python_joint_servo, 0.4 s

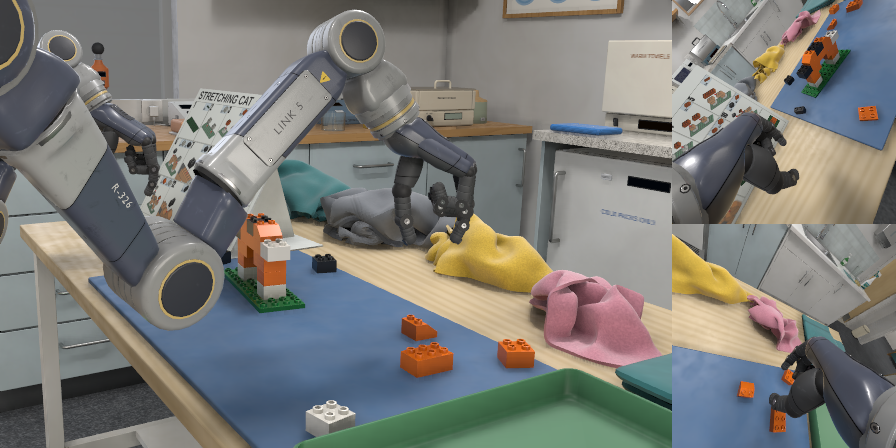R joints -23 45 14 90 -28 -99 17, 580 -148 141, -1 0 -100, 94 -35 -1, 26, tips 15 19 125, 15 75 125, 7 44 74, -10 40 65, -21 39 60. L joints 70 34 -24 107 57 -114 -43, 378 391 122, 0 -1 -100, -86 51 -1, 25, tips 15 -19 124, 15 -75 125, 6 -44 74, -10 -40 66, -21 -39 59. Torso joints 534. Base. Camera 44 -829 338, 50 84 -22, 86 -51 2
right.servo_j([-0.393, 0.789, 0.249, 1.570, -0.480, -1.722, 0.293])
right.gripper.move(0.026)
right.move_thumb(0.015, 0.019, 0.125)
right.move_index(0.015, 0.075, 0.125)
right.move_middle(0.007, 0.044, 0.074)
right.move_ring(-0.010, 0.040, 0.065)
right.move_little(-0.021, 0.039, 0.060)
left.servo_j([1.222, 0.599, -0.418, 1.869, 0.997, -1.996, -0.743])
left.gripper.move(0.025)
left.move_thumb(0.015, -0.019, 0.124)
left.move_index(0.015, -0.075, 0.125)
left.move_middle(0.006, -0.044, 0.074)
left.move_ring(-0.010, -0.040, 0.066)
left.move_little(-0.021, -0.039, 0.059)
torso.move(0.534)
base.move(0.000, 0.000, 0.000)

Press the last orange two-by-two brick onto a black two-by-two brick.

right.servo_j([-0.233, 0.837, 0.297, 1.459, -0.441, -1.621, 0.201])
right.move_index(0.015, 0.076, 0.125)
left.move_thumb(0.016, -0.019, 0.124)
